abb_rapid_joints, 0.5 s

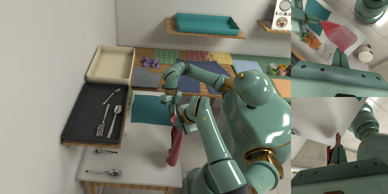R joints 100 38 -67 112 -107 113 91, 429 -89 236, -14 36 -92, -79 -60 -12, 2. L joints 138 41 -89 114 150 -96 -52, 420 88 348, 16 -33 -93, -35 87 -36, 2. Torso joints 244. Base. Camera 575 650 1028, 0 -74 -68, -100 -5 5
T_ROB_R: MoveAbsJ [99.5,38.2,-66.8,111.5,-107.2,112.8,91.2], vmax, fine, tool0;
T_ROB_R: g_MoveTo 1.8;
T_ROB_L: MoveAbsJ [137.9,40.7,-88.8,114.0,149.7,-95.9,-52.0], vmax, fine, tool0;
T_ROB_L: g_MoveTo 1.7;
Set_torso [244.2];
Set_base [0.0,0.0,0.0];

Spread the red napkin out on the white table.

T_ROB_R: MoveAbsJ [100.6,40.7,-63.2,114.1,-109.0,112.4,103.5], vmax, fine, tool0;
T_ROB_R: g_MoveTo 2.9;
T_ROB_L: MoveAbsJ [139.6,43.7,-92.8,115.6,147.2,-90.8,-36.1], vmax, fine, tool0;
T_ROB_L: g_MoveTo 2.9;
